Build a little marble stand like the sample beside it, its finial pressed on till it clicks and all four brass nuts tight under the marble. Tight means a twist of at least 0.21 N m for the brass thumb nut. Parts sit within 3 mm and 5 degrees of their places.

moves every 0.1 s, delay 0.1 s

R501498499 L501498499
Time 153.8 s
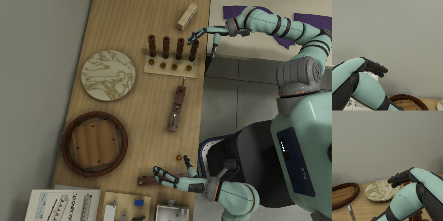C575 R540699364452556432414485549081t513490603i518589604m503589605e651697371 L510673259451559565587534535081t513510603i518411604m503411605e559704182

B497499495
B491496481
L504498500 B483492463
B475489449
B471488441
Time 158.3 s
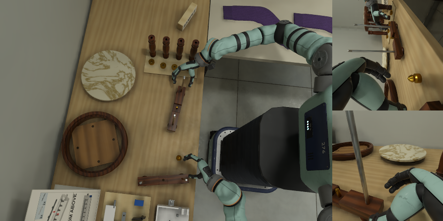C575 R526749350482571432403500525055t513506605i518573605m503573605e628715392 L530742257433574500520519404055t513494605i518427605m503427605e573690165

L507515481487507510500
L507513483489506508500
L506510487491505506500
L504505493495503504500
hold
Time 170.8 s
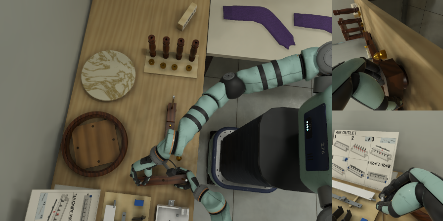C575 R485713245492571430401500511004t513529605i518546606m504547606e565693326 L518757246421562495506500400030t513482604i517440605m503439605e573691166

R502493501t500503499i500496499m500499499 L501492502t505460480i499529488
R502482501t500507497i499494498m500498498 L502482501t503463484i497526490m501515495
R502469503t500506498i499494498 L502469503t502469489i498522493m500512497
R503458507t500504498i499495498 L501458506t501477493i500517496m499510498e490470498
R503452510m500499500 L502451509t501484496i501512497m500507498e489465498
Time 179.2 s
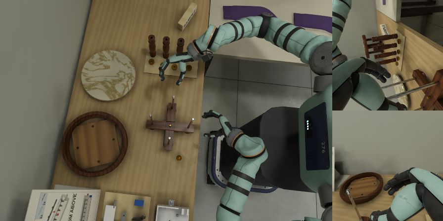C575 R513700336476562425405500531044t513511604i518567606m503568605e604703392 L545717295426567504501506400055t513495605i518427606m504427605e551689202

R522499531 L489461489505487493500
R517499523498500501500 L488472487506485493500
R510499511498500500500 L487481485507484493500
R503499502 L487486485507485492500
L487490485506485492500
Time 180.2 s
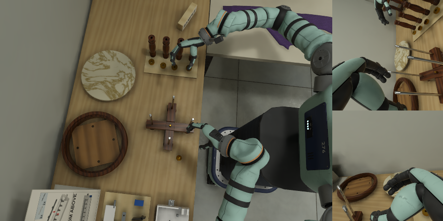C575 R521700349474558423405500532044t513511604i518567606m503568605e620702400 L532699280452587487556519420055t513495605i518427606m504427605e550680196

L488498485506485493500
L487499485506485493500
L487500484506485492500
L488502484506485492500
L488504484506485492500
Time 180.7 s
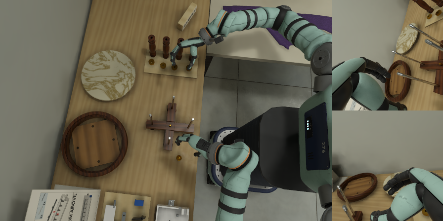C575 R521700349474558423405500532044t513511604i518567606m503568605e620702400 L525700272471595487580516442055t513495605i518427606m504427605e551679192

L488507485507485492500
L488511485507485493500
L488517484506485493500
L489528485505486493500
L490538487505488494500
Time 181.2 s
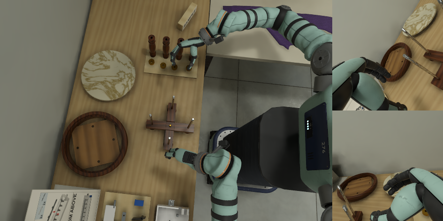C575 R521700349474558423405500532044t513511604i518567606m503568605e620702400 L518708264489599493595509469055t513495605i518427605m504427605e554681188

L493545490504491495500
L496549493503493497500
L497550494503495498500
L497548494503495498500
L497542494502496498500
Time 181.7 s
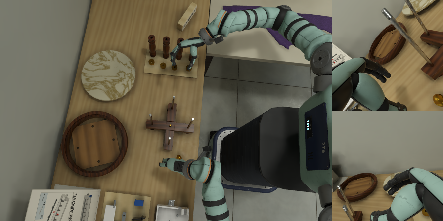C575 R521700349474558423405500532044t513511604i518567606m503568605e620702400 L514735260498600499599502485055t513495605i518427606m504427605e560695185

L498532496501497499500
L500517498501498500500
L501504499
hold
hold
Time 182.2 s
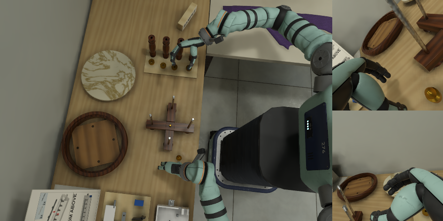C575 R521700349474558423405500532044t513511604i518567606m503568605e620702400 L513747259500600500599500489055t513495605i518427606m504427605e564702186

B498496500
B492486501
B485476502
B483472502
B486477501
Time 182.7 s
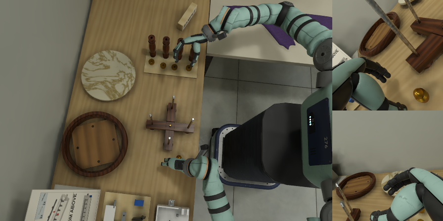C575 R526700354474558423405500532044t513511604i518567606m503568605e624702405 L518747264500600501599500489055t513495605i518427605m504427605e569702191

B493489500
hold
hold
hold
hold
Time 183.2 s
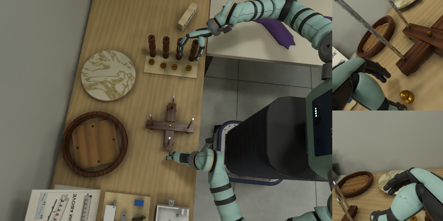C575 R528701358475558423405500531044t513511604i518567606m503568605e627702410 L521747268500600501599500490055t513495605i518427606m504427605e573702196

hold
hold
hold
hold
hold
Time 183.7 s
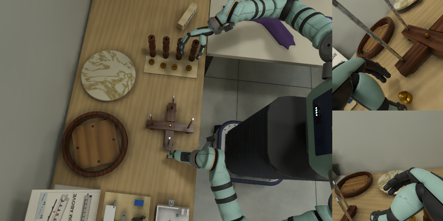C575 R529700359474557422405500532044t513511604i518567606m503568605e628702411 L522746269500600500599500489055t513495605i518427606m504427605e573702196

L501507499t500498500i500502500m500503500
L502515500t500496500i500504500m500505500
L502517500i500504500
L501517500t499496500i500504500
L500516499t500499500i500501500
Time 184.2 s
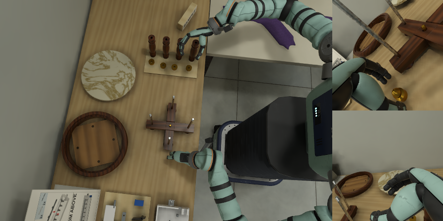C575 R529700359474558422405500532044t513511604i518567606m503568605e628702410 L522753269500600500599500489048t513492605i518430605m504432605e574705197

L500514499t500492499i500505499m500503499
L501508500t500500499i500501500m500501500
L502501499500500500500t500492499i500506499m500503499
Lt500502500i500499500m500499500
Li500498500
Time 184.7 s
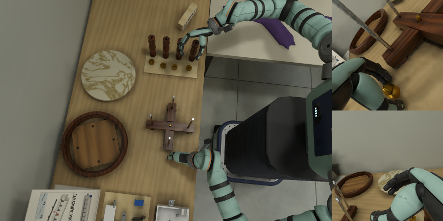C575 R529700359474558422405500532044t513511604i518567606m503568605e628702410 L522759269500600500599500489039t513486604i518435605m504434605e576707198

Lt500499501i500502501m500502501
Lt500491500i500509500m500509500
Lt500488500i500512500m500512500
Lt500494500i500506500m500506500
Lt500495499i500504499m500501499
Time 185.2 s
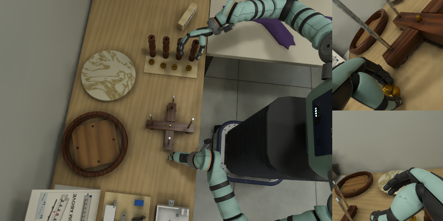C575 R529700359474558422405500532044t513511604i518567606m503568605e628702410 L522759269500600500599500489024t513479604i518443605m504443605e576707198

Lt499500500i500502500m500502500
L501497500t500496500i500504500m500505500
L500487500t500496499i500502499m500501500
L500474499t501490497i500505498m500501499
L501461499t501486495i500507497m500502498e490483496
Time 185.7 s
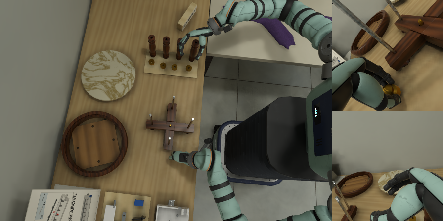C575 R529700359474558422405500532044t513511604i518567606m503568605e628702410 L521755269500600500599500489020t513477604i518445605m504444605e575707198

L501452499t501487496i500508498m500504498
L501448499t501487496i499509497m500506498
L501447499t501486496i499511497
L501447500t501485495
L501448500t501484495i500512497m500507498
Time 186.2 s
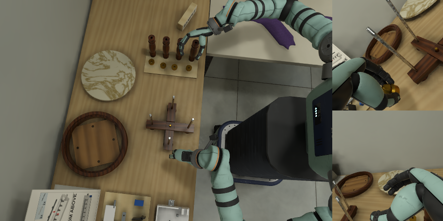C575 R529700359474558422405500532044t513511604i518567606m503568605e628702410 L522729269500600500599500489017t513475603i518447604m503444605e570696195

L500448501500501499500t501483495m500508498
L499449504500503500500
L497457514500508500500
L495468524499514500500
L493481529500517500500
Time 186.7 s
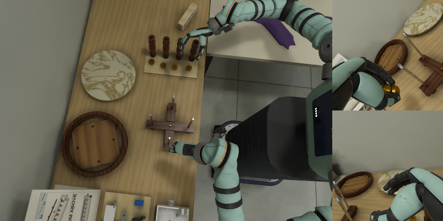C575 R529700359474558422405500532044t513511604i518567606m503568605e628702410 L520703274500600500598500480016t513474604i519448605m503445605e562682198

L492491530501517500500
L492495530500517500500
L493496530500518501500
L493497530501518501500
L493499530501517500500
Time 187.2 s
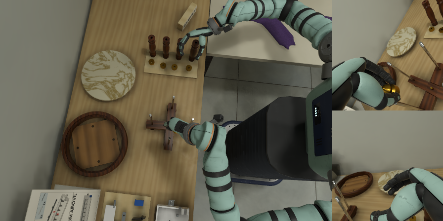C575 R529700359474558422405500532044t513511604i518567606m503568605e628702410 L516700291500600499586499449016t513474604i519448605m503445605e558681211

L494506527501516500500
L494515523501514501500
L497528513501508501500
L500538503
L501541498t501486495i498508497m501507497
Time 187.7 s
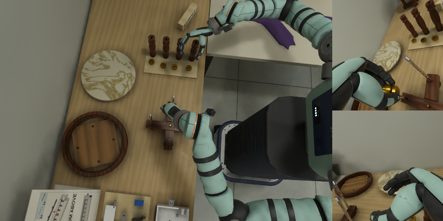C575 R529701359474558422405500532044t513511604i518567606m503568605e628702410 L513709303501600500572499430016t513474604i519448605m503445605e557685222

L501541498t500488496i499507497m501506497
L501541499t501486495i499508497m501507497
L501541499t501484494i499510496
L501540499t501482494m501507497
L501537499t501483494
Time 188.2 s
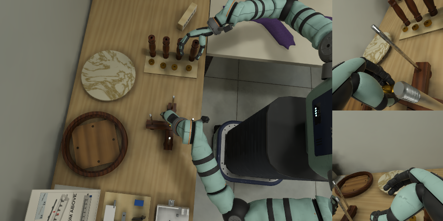C575 R529700359474558422405500532044t513511604i518567606m503568605e628702410 L512733303500600500572500430016t513475604i518448604m503445605e563698222

L502530498
L502522498
L501511499t500486496i500508498m500506498
Lt500489497i500506499m500505499
L501499499i500506498m500505498
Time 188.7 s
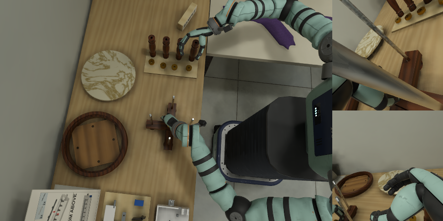C575 R529700359474558422405500532044t513511604i518567606m503568605e628702410 L513746303500600500572500430016t513475604i517448605m503445605e567705223

hold
hold
L501501499
L502504498
L502506498
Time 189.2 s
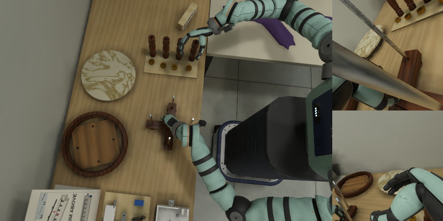C575 R529700359474558422405500532044t513511604i518567606m503568605e628702410 L513747303500600500572500430016t513475604i518448604m503445605e567705223

L501506499
L501506499
L501506499
L501504499
Lt500487496
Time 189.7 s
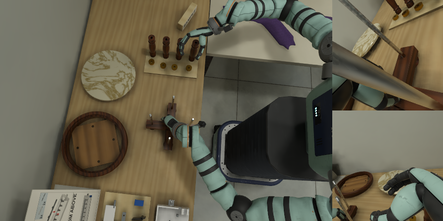C575 R529700359474558422405500532044t513511604i518567606m503568605e628702410 L513751303500600500572500430016t513475604i518448604m503446604e568707223

Lt500485495i499507498m501506498
Lt500483494i499509497
Lt501482494
L500498498
L500497498
L500497499500500500500
L501497499t500488497i500506499m500505499
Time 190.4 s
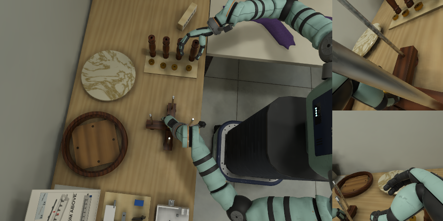C575 R529701359474558422405500532044t513511604i518567606m503568605e628702410 L513751303500600500572500430016t513475604i517448604m504445604e568707223

hold
Li500506498
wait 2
L501497499
hold
Lt500487496i499507498m501506498
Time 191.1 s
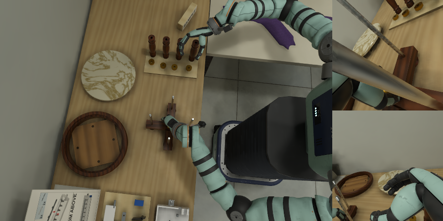C575 R529700359474558422405500532044t513511604i518567606m503568605e628702410 L513750303500600500572500430016t513475604i518448605m503445605e568707223

Lt500485495i499508497m501507497
L501497499t500483494i499510497
hold
Rt500499500i500501500m500501500 Lt500487496i500508498m500506498
Lt500496499i500502499m500502499
L501496499t500501500i500499500m500499500
Lt500501500i500498500m500499500
Lt500502500i500498500m500498500
L501498499t500502500i500498500m500498500
R501498499 Lt500506500i500495500m500494500
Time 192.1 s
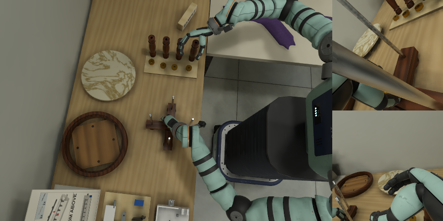C575 R529700359474558422405500532046t513510604i518568606m503568605e628702410 L513750303500600500572500430021t513477605i517445605m504443605e568706223

Lt500508500i500492500m500493500
Lm500495500
Li500495500
hold
hold
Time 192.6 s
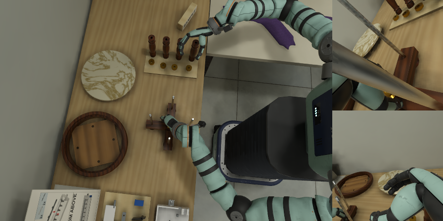C575 R529700359474558422405500532046t513510604i518568606m503568605e628702410 L513750303500600500572500430036t513485605i517437605m504436605e568706223

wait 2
R502498501500501500500 L501495499
R508498511500505500500 L501483499
R516498523499510501500 L501470499
R522497534498514501500 L502458499
R525498540499517501500e539503502 L502449499
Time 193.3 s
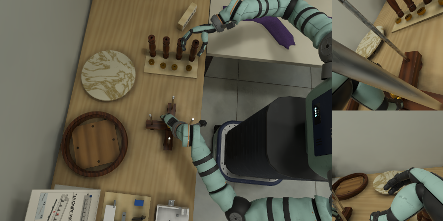C575 R532700365468557424408500539046t513510604i518568606m503568605e634701412 L513743303500600500572500430037t513485605i517436605m504436605e566704222

R525500542499518501500e539507497 L501446499
R525504541498518501500 L500447499
R522515537498516501500 L500447499
R518529530499514501500 L501448497
R512541518500509500500 L503457488504497498500
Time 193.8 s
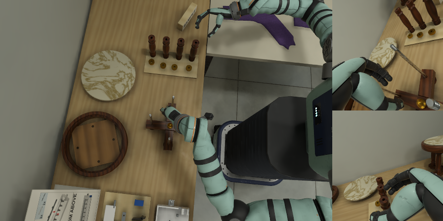C575 R545703388444553436425500566046t513510604i518568606m503568605e656705410 L513715303500600500572500430037t513486605i517436605m504436605e559691221

R506547507500504500500 L505468477510493495500
R502542501 L507481470513491494500
R501532499 L508491467513491494500
R501517498 L508495466513491493500
R501504499 L509497467514490493500
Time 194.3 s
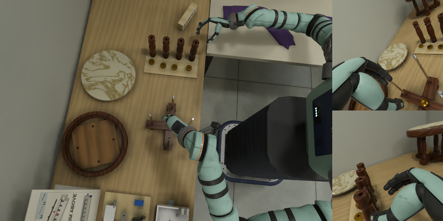C575 R547726393439553441431500572046t513510604i518568606m503568605e664716400 L516700291506598518580506440037t513486605i517436605m504436605e561688208

L509498467514490493500e522517468
L509499466514490493500
L508501466514490494500
L508503467514490494500
L509508467514490493500
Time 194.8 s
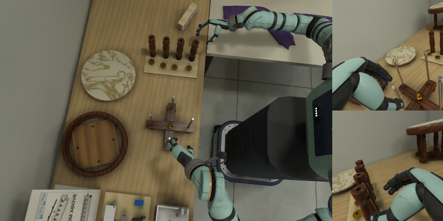C575 R547727393439553441431500572046t513510604i518568606m503568605e664716399 L520699274511589545591509459037t513486605i517436605m504436605e573696189

L509513467513490493500
L509520468513491494500e540524482
L509527468514491494500e544529487
L509535468514490494500e547529492
L509539470512491494500e546527497
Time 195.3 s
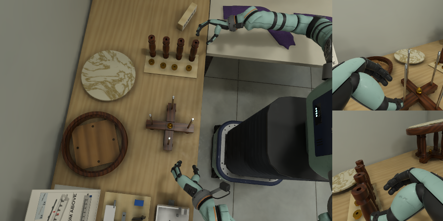C575 R547727393439553441431500572046t513510604i518568606m503568605e664716399 L525708257511572569598506479037t513486605i517436605m504436605e595707177

L508535475510492495500
L506527481508494496500
L504515490504497498500
L502504497
hold
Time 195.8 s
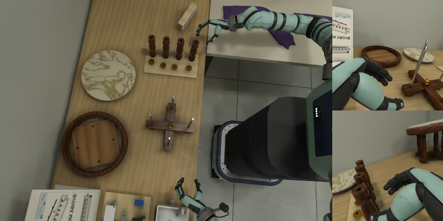C575 R547727393439553441431500572046t513510604i518568606m503568605e664716399 L528724245506558581600500492037t513486605i517436605m504436605e613717176

R501499500 L500499500500500500500
hold
L501498500
hold
R498500497
R493504492
